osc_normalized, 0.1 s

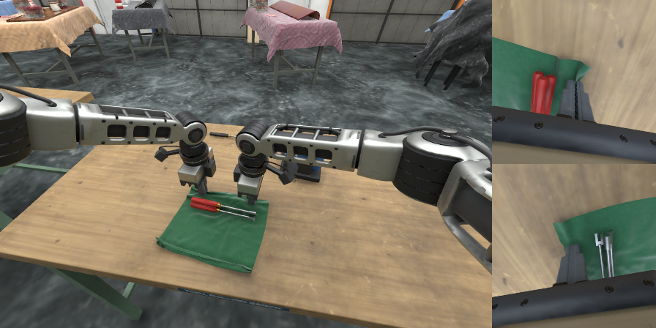R 478 4 863, 1 0 -100, -98 21 -1, 0. L 507 146 863, 0 0 -100, 98 -20 0, 2. Base. Camera 122 4 1325, 73 3 -68, 5 -100 0

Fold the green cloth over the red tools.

[0.000, 0.000, 0.000, 0.000, 0.000, 0.000, 1.00, 0.000, 0.000, 0.000, 0.000, 0.000, 0.000, 1.00, 0.000, 0.000, 0.000]
